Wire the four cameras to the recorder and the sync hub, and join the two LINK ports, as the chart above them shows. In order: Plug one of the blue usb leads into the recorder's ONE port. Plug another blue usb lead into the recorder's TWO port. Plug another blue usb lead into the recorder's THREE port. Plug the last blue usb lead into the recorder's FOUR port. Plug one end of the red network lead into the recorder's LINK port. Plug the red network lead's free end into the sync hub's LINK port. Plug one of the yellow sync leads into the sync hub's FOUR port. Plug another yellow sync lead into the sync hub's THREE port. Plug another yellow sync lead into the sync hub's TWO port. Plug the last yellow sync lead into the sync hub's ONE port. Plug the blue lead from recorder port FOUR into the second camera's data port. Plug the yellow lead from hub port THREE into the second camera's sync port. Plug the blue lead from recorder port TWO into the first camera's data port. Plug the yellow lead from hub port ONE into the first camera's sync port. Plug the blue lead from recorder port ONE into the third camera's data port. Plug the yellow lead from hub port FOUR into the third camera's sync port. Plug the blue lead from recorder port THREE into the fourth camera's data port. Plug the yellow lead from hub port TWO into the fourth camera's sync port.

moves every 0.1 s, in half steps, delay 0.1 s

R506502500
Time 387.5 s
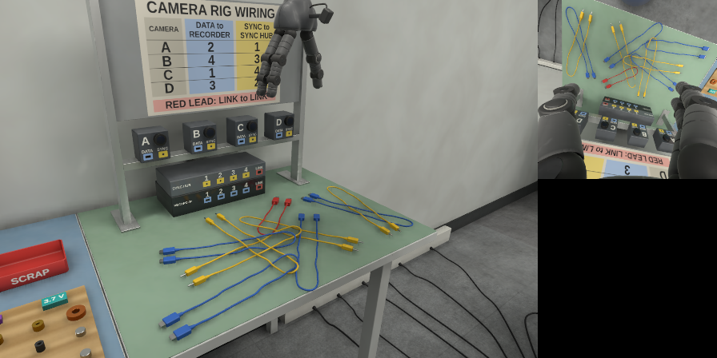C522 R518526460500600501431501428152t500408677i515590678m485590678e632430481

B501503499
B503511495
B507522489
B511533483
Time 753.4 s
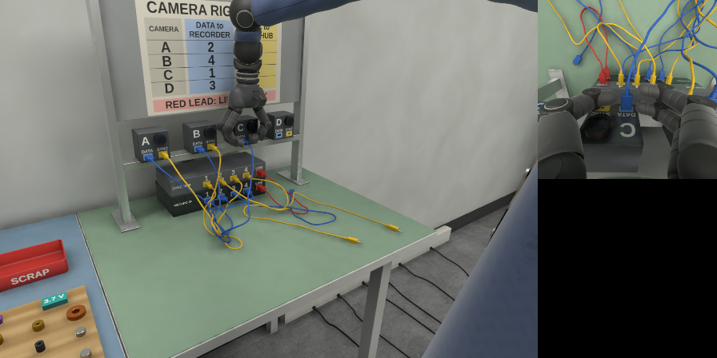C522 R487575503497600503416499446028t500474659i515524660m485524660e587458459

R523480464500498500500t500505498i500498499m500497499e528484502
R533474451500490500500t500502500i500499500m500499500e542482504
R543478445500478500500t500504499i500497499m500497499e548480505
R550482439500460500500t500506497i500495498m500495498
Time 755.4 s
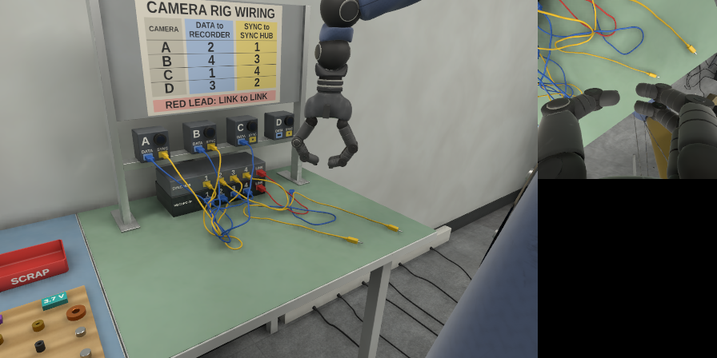C522 R541576456499600494600500492022t500477658i515521660m485522660e641448458

R552536469498416499500e526526505
R548542471499418497500e525544512
R545550474500420500500e520540509
R541562477500420500500
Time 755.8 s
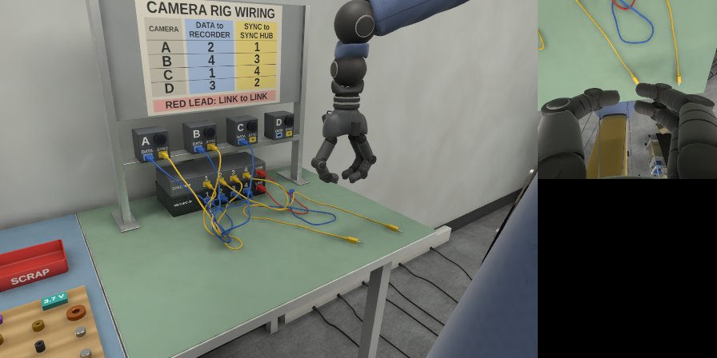C522 R552586451503600494585500552022t500477658i515521660m485522660e647454460

R535566481500424500500
R525570483500436500500e504558515
R518566489501452498500e503568517
R512562492501472498500e498558514
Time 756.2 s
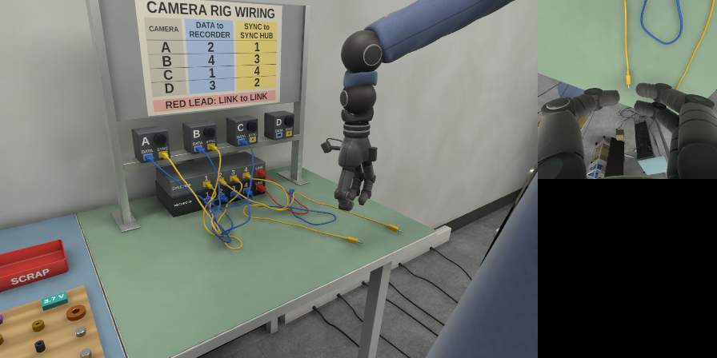C522 R558601448506600496551500586022t500477658i515521660m485522660e647464463

R504552495500488500500e498540510
R502530496e502522505
R502508496e504510502
Re504504500
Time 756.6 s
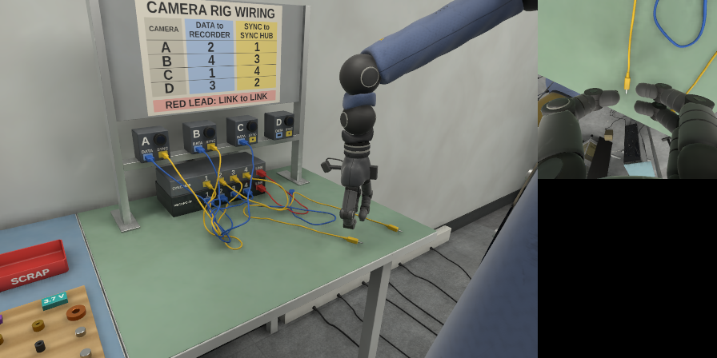C522 R559609448507600496546500589022t500477658i515521660m485522660e645469464

hold
R499498497
hold
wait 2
R493518501
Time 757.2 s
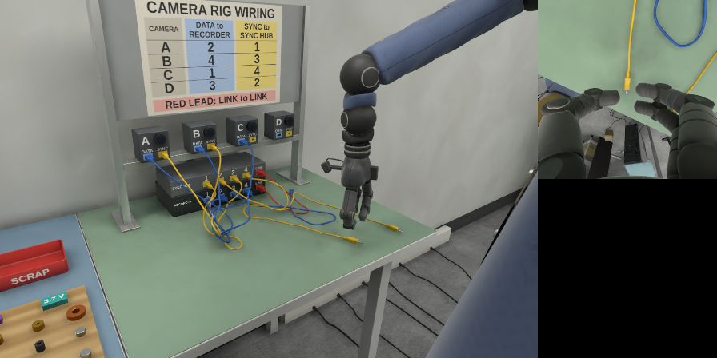C522 R559609447507600497547500588022t500477658i515521660m485522660e645469464

R487540505500502500500e493546510
R489550506e501566512
R494550504e500558509
R497540501502500501500
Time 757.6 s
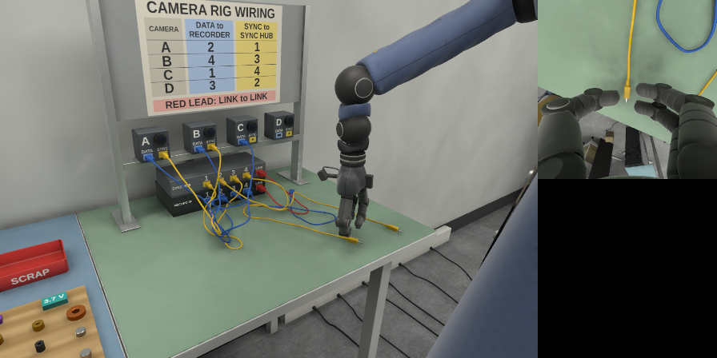C522 R557618449507600496547500588022t500477658i515521660m485522660e643479466

R499526497
R498512495
hold
Ri500501501
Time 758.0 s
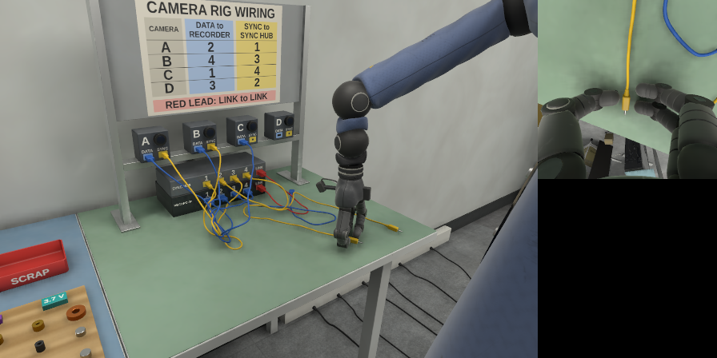C522 R557623449507600496547500588022t500477658i515521659m485522660e642482466

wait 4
Ri500502502
hold
hold
R501498498t500505500i500496501m500495500
R503496497
Ri500495500m500495500
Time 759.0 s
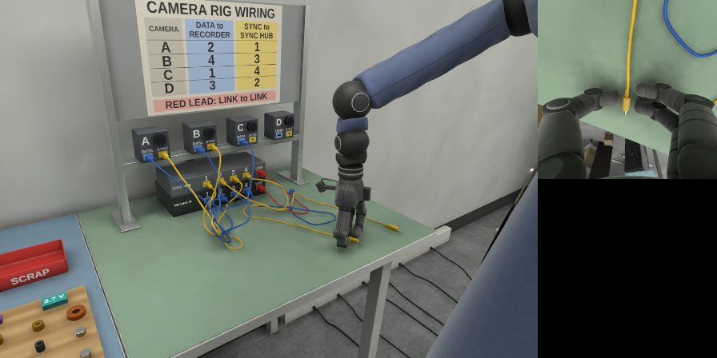C522 R557623449506600497547500588020t500478658i515521660m485521660e643482466

Rt500503500i500495500m500495500
Rt500503500i500495500m500495500
Rt500503500i500495500m500495500
Rt500501500i500495500m500495500
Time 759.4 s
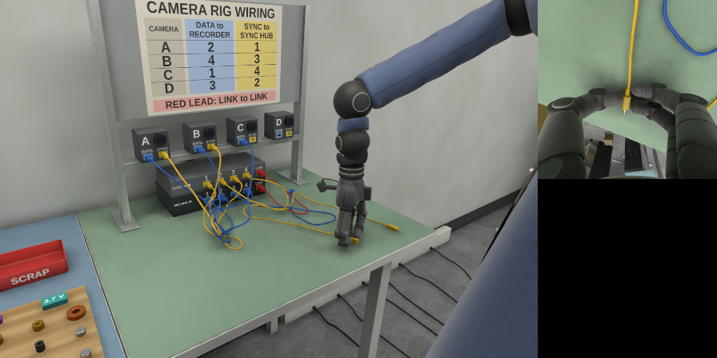C522 R557623449506600497547500588008t500483659i515514660m485514660e643482466

Rt500498500i500495500m500500499
Rt500503498i500497498m500497498
Rt500511494i500493495m500492495
Rt500516491i500489493m500487494
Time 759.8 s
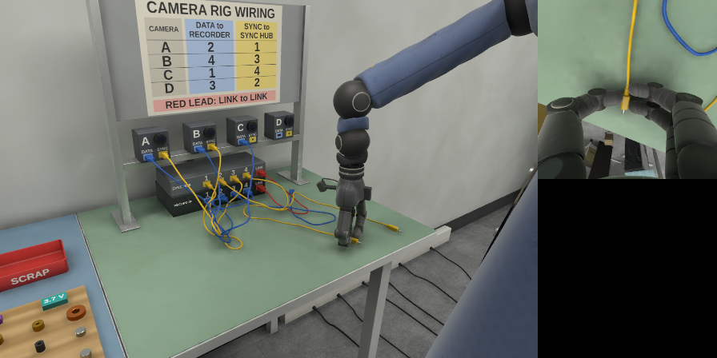C522 R557623449506600497547500588007t500482659i515511661m485513660e643482466

Rt500516490i500488493m500487493
Rt500516490m500487493
Rm500487493
hold
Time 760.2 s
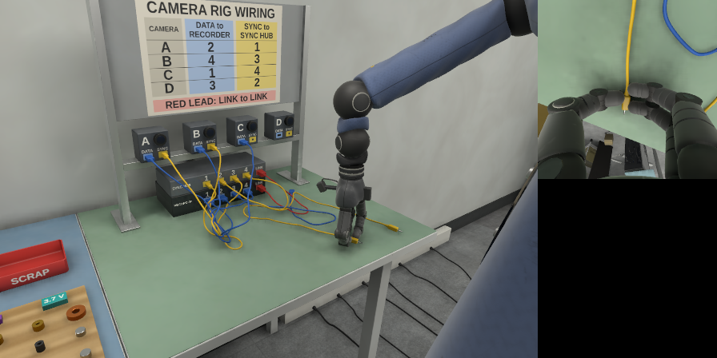C522 R557623449506600497547500588004t500484659i515509659m485512660e643482466

Rm500486493
R499494497
R499488497
R498480499
R497472501
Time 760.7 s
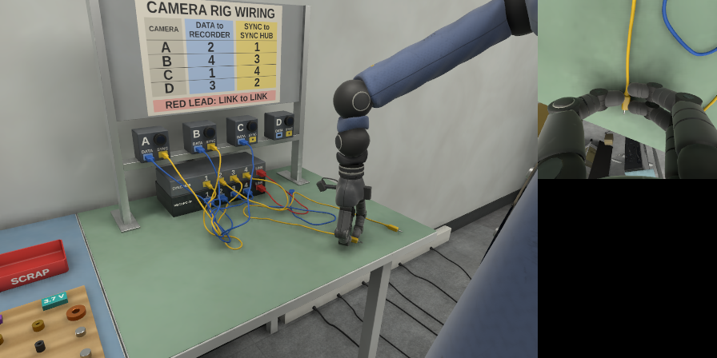C522 R557622449506600497547500588004t500484659i515509659m485512660e644481466

R497466501
R497464501
R497476501
R498490499
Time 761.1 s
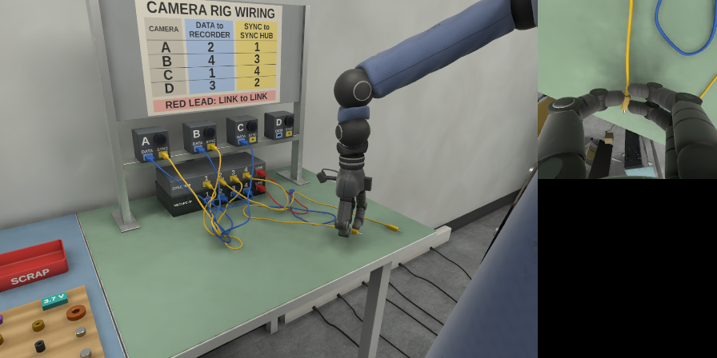C522 R557616450506600497547500588004t500484659i515509659m485512660e645478466

hold
hold
hold
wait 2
R498472499500510500500
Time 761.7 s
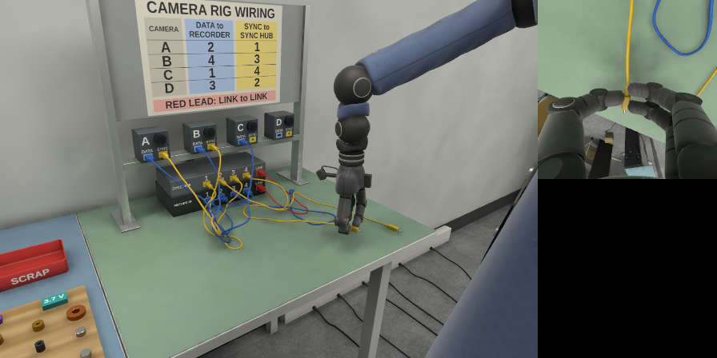C522 R557615450506600497547500588004t500484659i515509659m485512660e645478466

R495448502503524499500e507474494
R489434506503540497500e502468495
R480434511503556497500e500472496
R475438517502570496500e493478497
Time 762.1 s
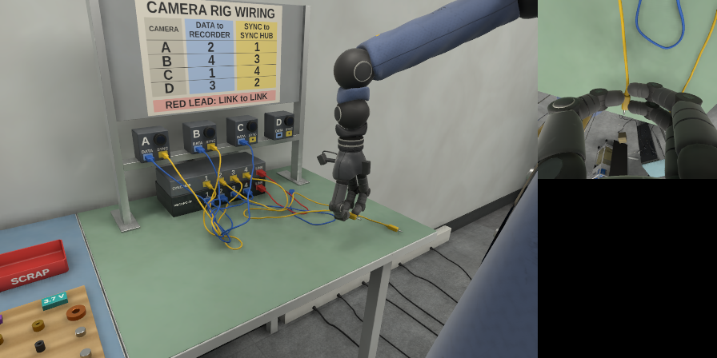C522 R554603452506600497571498571004t500484659i515509659m485512660e646471464

R470440522502580495500e483482499
R467446524503584493500e478484501
R462452525501584494500e469462497
R464458525501584494500e462464496
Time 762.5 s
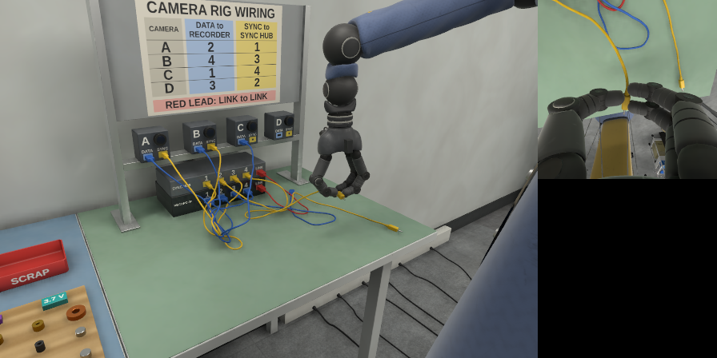C522 R548592457507600494598494517004t500484659i515509659m485512660e641465464

R464460525502584492500e471484500
R464466525499584493500e473490501
R465470528498584495500e473476496
R465470528498584495500e481486498
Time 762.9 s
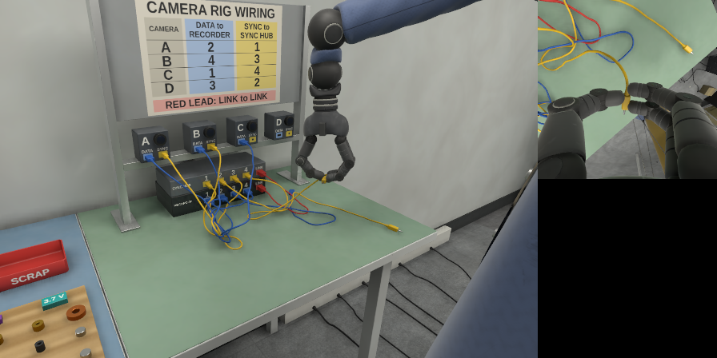C522 R541585462507599489592489462004t500484659i515509659m485512660e636462464

R462470526498584495500e488508503
R463474529495584496500e495522506
R462476531495584498500e499524506
R461478533495584498500e499526506
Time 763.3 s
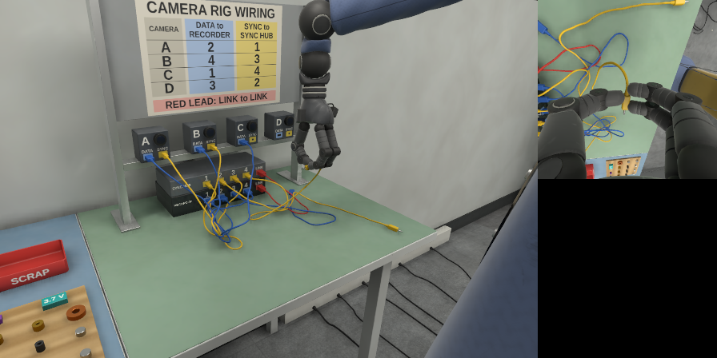C522 R532579470501598482544484412004t500484659i515509659m485512660e633462464

R459480532495584498500e501528507
R456480535494586499500e506530507
R455480536495586502500e508532506
R455482541495584502500e508534506
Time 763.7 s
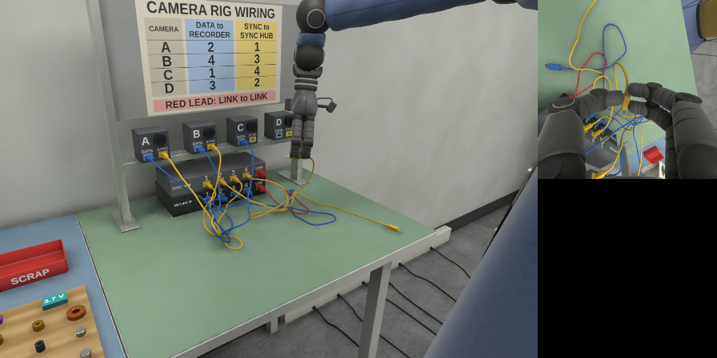C522 R522575478490598481482479404004t500484659i515509659m485512660e633467465

R452484542495582502500e504532506
R449488545496578505500e495532506
R449492545498568505500e489528506
R452496546498552504500
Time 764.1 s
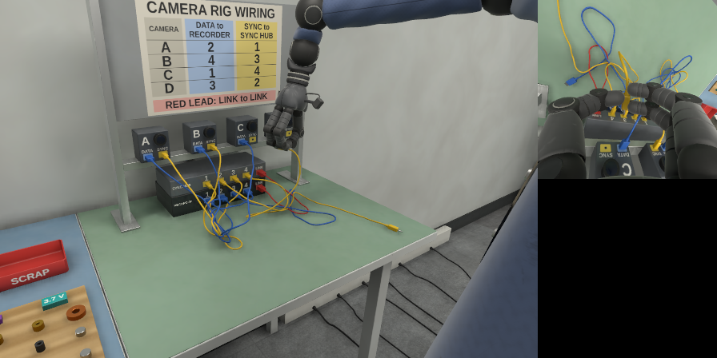C522 R513574487480597485438475426004t500484659i515509659m485512660e633472466

R454498547501534503500
R458504544501516503500
R465508539502506501500
R480504524
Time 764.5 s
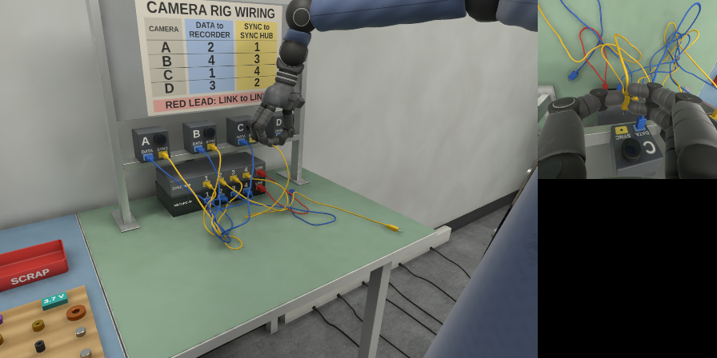C522 R502575499476596489423474442004t500484659i515509659m485512660e623475467

hold
R502496496
hold
hold
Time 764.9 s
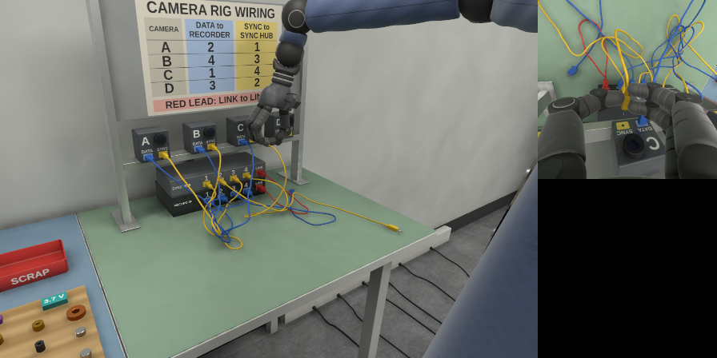C522 R502575500475596490423474441004t500484659i515509659m485512660e622476467

hold
hold
hold
hold
R493494506500496500500
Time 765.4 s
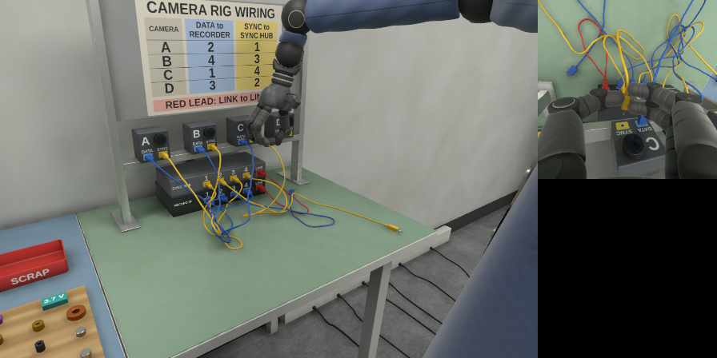C522 R501575500475596490423474441004t500484659i515509659m485512660e622476467

R487490514497494501500
R485492518
R488496517
R490498513501500498500
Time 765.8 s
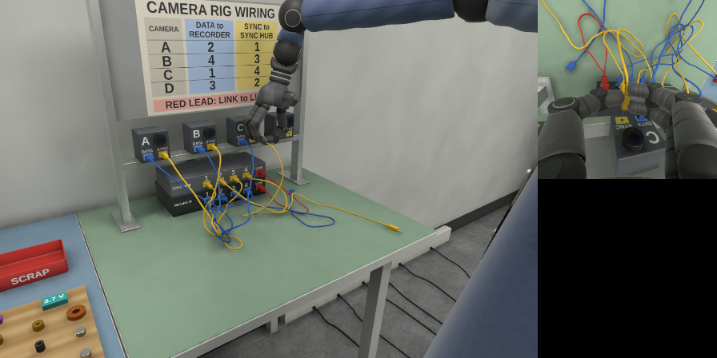C522 R499574503475596488425473440004t500484659i515509659m485512660e618475467

R492498507
R493500506
R494502504
R495500502
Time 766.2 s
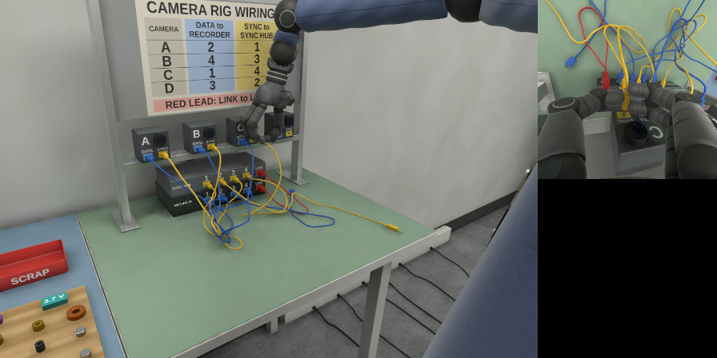C522 R498575506476596488425474440004t500484659i515509659m485512660e615476467

R495498502
R497496503
R497494501
R498494499
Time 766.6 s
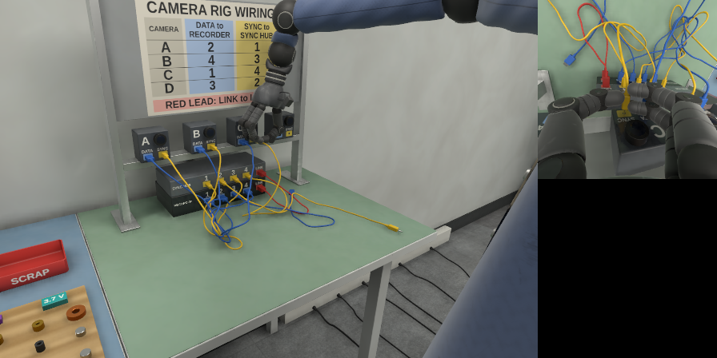C522 R497575507476596488425474440004t500484659i515509659m485512660e614476467

hold
hold
hold
R497494503
R493494506
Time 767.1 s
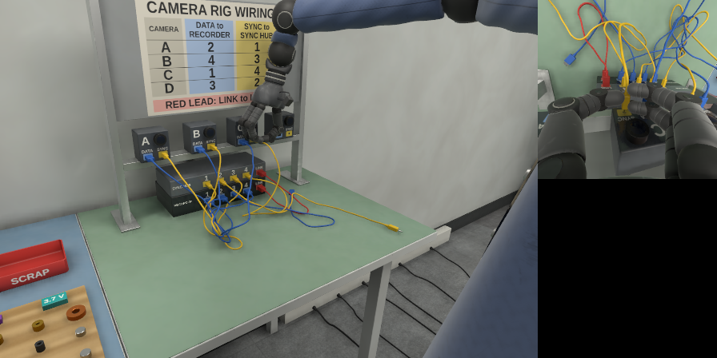C522 R497575507476596488425474440004t500484659i515509659m485512660e613476467

R492496507
R492496507502500501500
R491494511
R490494513
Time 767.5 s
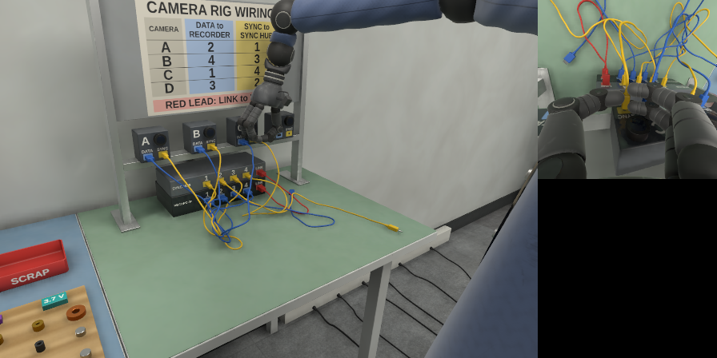C522 R496575508476596488425474440004t500484659i515509659m485512660e611476467

hold
Rt500517489i500488494
hold
R496494505
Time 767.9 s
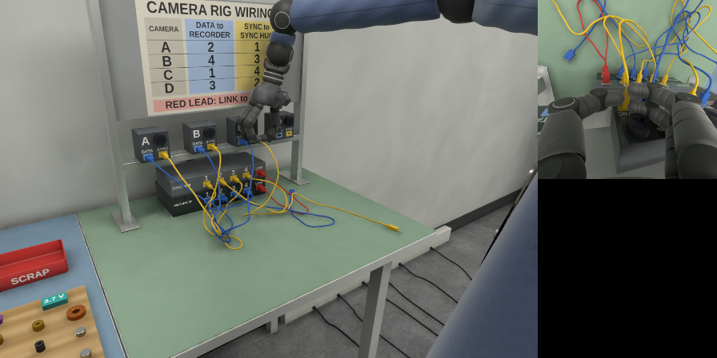C522 R495575509476596488425474440004t500484659i515509659m485512660e611476467

R497494503e487496499
R498494499
R500494496
R502494495
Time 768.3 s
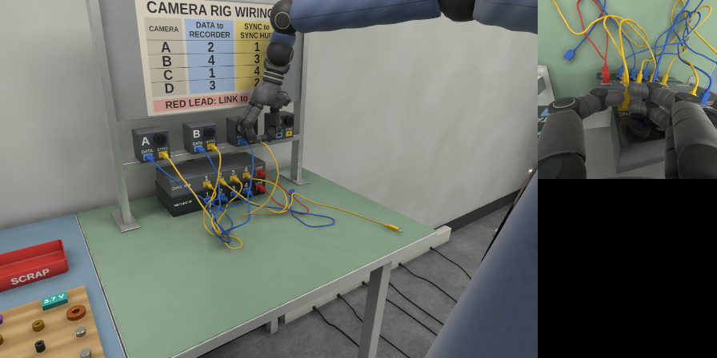C522 R495575509476596488425474440004t500484659i515509659m485511660e611475467

hold
hold
R500494496t500515490i500490494m500488493
Rt500507495i500499497m500497496
Rt500496499i500509500m500507499
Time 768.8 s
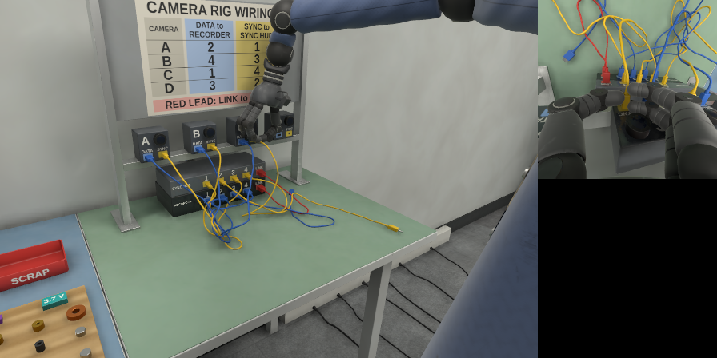C522 R495575509476596488425474440004t500484659i515509659m485511660e611475467

Rt500492501i500512501m500510500
Rt500491501i500512502m500510501
Rt500495500i500506501m500506501
Rt500499499m500502500
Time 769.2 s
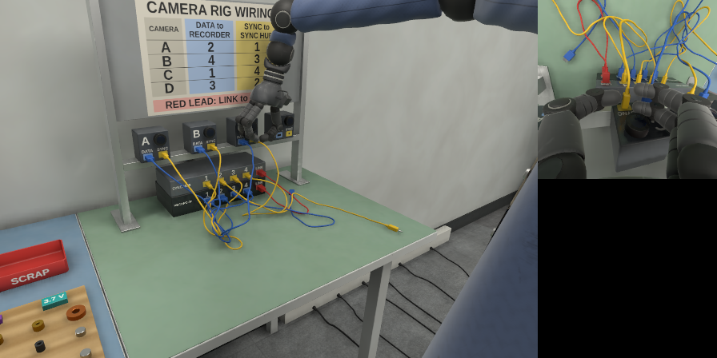C522 R495575509476596488425474440022t500477659i515521660m485521660e612475467

hold
hold
hold
R511488481t500498500i500503500m500502500
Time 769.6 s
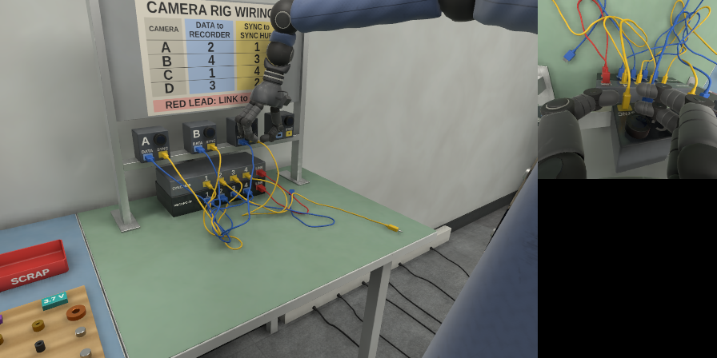C522 R495575509476596488425474440023t500476658i515522660m485522660e611475467

R525480465500502500500
R543476449501510498500i500502500
R556482440502522495500e568496500
R571502451507534490500e569498499
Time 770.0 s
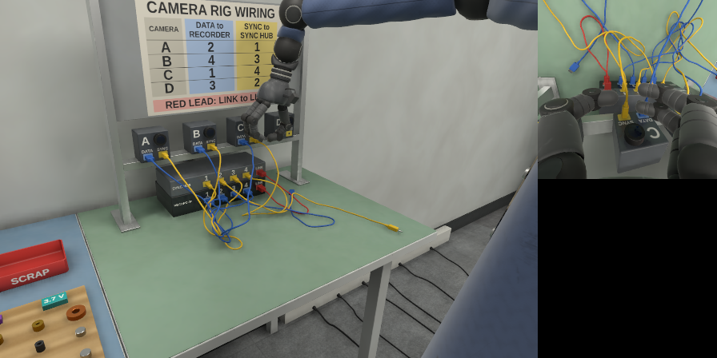C522 R504571500477597492419476446027t500475658i515524660m485524660e625473467

R581528473506542487500
R570558510505550485500e526516501
R553576544504556482500e484504501
R532582561504554482500e454516505
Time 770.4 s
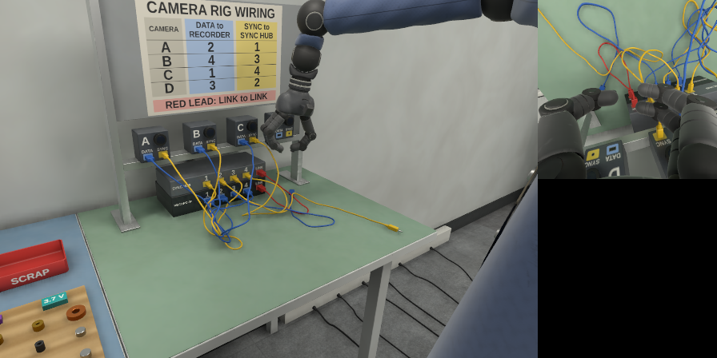C522 R519583502486599503403487478027t500475658i515524660m485524660e631475467

R520582562504550482500e439536507
R514582557502544486500e433544507
R510576546501534487500e438548505
R506568531502522492500e450548504
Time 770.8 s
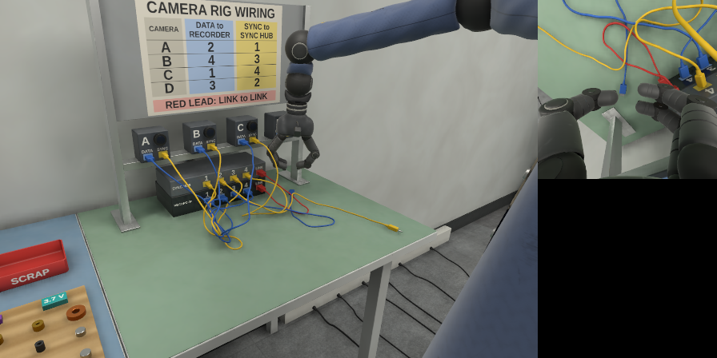C522 R523601514499600506401499510027t500475658i515524660m485524660e619482468

R500554515502510496500
R498530505503504499500
hold
R499496497
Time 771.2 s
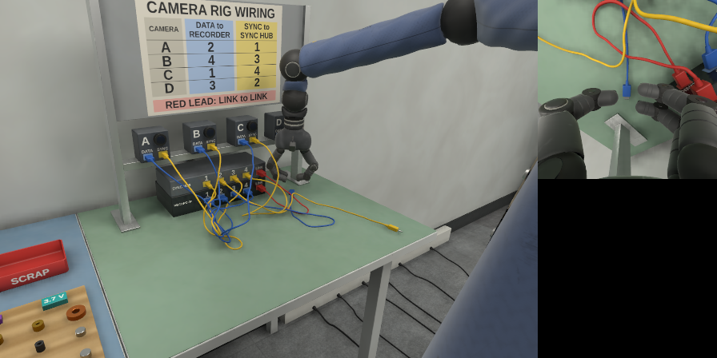C522 R524609517501600506401500516027t500475658i515524660m485524660e616487468

hold
hold
R501518503500496500500
R503540508500494500500
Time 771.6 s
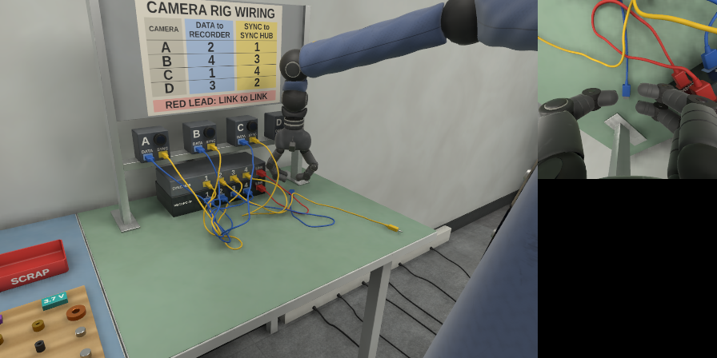C522 R524610517501600507401500514027t500475658i515524660m485524660e615488468

R503552508
R500548504502496501500
R500538500
R501526498
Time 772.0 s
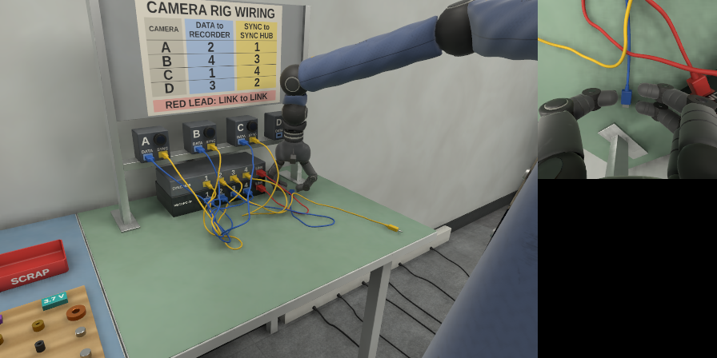C522 R524621519501600506401500511027t500475658i515524660m485524660e614495468

R499510497
hold
hold
hold
hold
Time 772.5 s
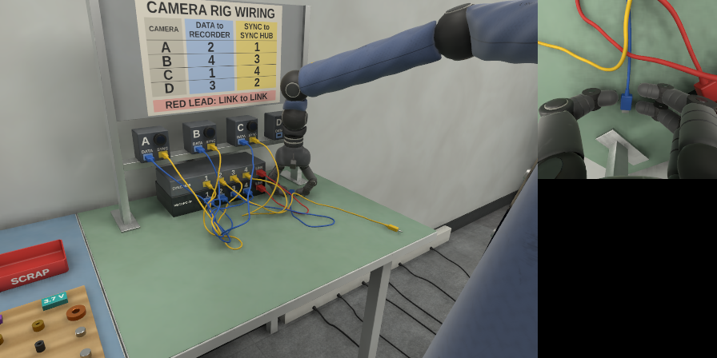C522 R524623519501600507401500511027t500475658i515524660m485524660e614496468

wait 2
Rt500506500i500495500m500495500
hold
Ri500495500m500495500
Rt500503500i500495500m500495500
Rt500502500i500495500m500495500
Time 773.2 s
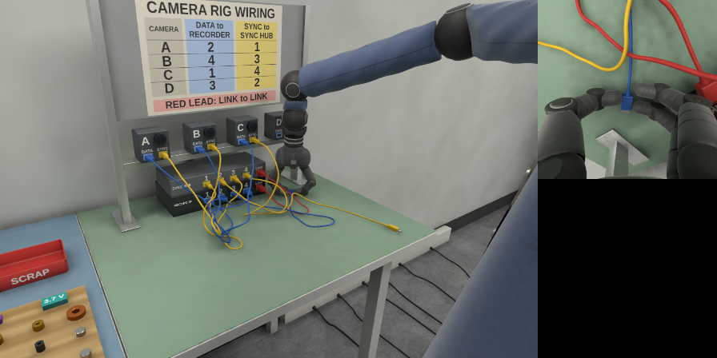C522 R524623519501600507401500511016t500480658i515519660m485519660e614496468

Rt500503500i500495500m500495500
Rt500498500i500495500m500501500
Ri500495500
Ri500495500
